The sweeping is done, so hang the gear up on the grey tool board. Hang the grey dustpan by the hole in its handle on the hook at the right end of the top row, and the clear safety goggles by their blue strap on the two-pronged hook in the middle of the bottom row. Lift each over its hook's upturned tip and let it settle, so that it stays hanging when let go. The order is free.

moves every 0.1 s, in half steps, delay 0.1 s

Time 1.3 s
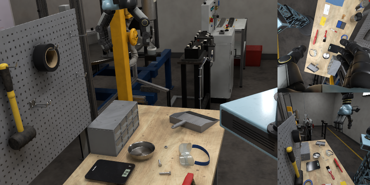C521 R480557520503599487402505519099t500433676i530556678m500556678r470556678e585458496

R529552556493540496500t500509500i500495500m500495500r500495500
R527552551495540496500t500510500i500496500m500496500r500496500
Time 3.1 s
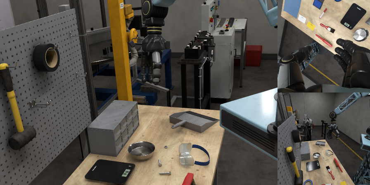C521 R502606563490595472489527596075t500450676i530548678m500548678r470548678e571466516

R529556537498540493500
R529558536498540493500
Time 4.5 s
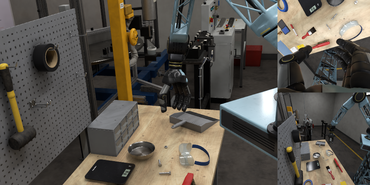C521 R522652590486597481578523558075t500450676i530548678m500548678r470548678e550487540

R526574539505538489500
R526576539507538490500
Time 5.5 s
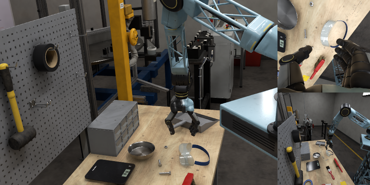C521 R536698611499600498600501499075t500450676i530548678m500548678r470548678e529526559

R504576507
R501554502502502501500
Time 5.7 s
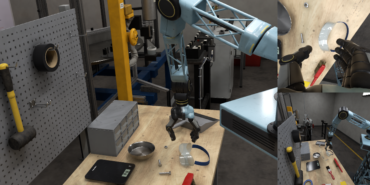C521 R536705612500600499600500497075t500450676i530548678m500548678r470548678e528530561

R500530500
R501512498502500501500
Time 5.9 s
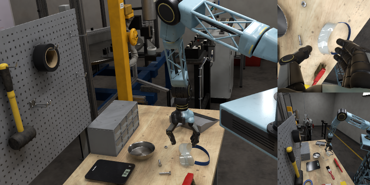C521 R536710612500600499600500496075t500450676i530548678m500548678r470548678e528536565

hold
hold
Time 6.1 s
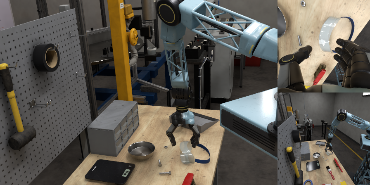C521 R536710612500600500600500496075t500450676i530548678m500548678r470548678e528536565

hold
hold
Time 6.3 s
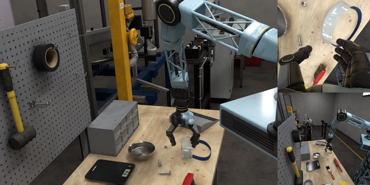C521 R536710612500600500600500496075t500450676i530548678m500548678r470548678e528536565

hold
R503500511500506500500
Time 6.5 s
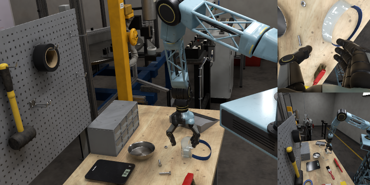C521 R536710612500600500600500496075t500450676i530548678m500548678r470548678e528536565

R507500525500514500500
R511500541500520500500
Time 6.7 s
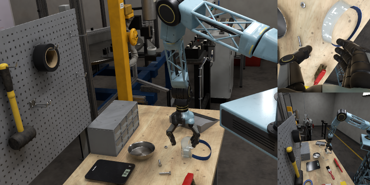C521 R537710614500600500600500493075t500450676i530548678m500548678r470548678e528536565

R514500552500526500500
R516500559500530500500
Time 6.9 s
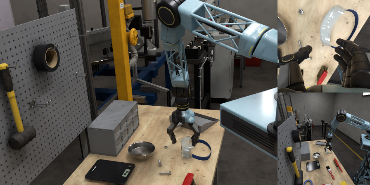C521 R538710620500600500599500483075t500450676i530548678m500548678r470548678e527539566

R516502559500530500500
R515510556502528501500
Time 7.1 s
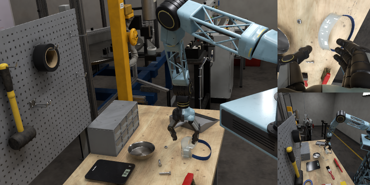C521 R540711626500600499596500472075t500450676i530548678m500548678r470548678e527542567

R513520550502526501500
R509536528500516500500
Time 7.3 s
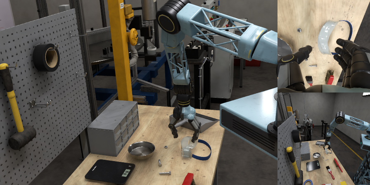C521 R541712631500600500593500463075t500450676i530548678m500548678r470548678e527546569

R503546511t500502500i500498500m500498500r500498500e500544515
R499546502502500501500t500505500i500495500m500495500r500495500e499536510
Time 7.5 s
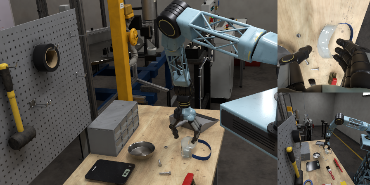C521 R542717632500600499592500461074t500450676i530548678m500548678r470548678e527551571

R500536500
R500518500t500505500i500495500m500495500r500495500
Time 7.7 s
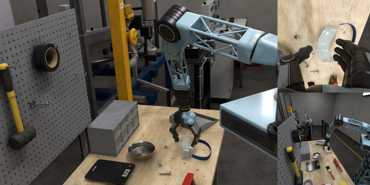C521 R542721633500600500592500461068t500453676i530544678m500544678r470544678e527554572

Rt500503500i500499500m500499500r500499500
Rt500507499i500497500m500497500r500497500
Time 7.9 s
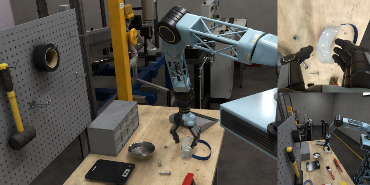C521 R542722633500600500592500461065t500454676i530543678m500543678r470543678e527555572

Rt500502500
Rt500505500i500495500m500495500r500495500
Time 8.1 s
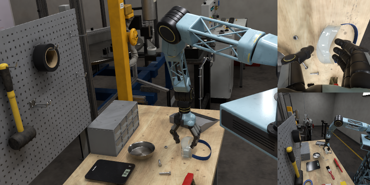C521 R542722632500600500592500461061t500457675i530542678m500542678r470542678e527555572

Rt500504500i500495500m500495500r500495500
Rt500505500i500495500m500495500r500495500
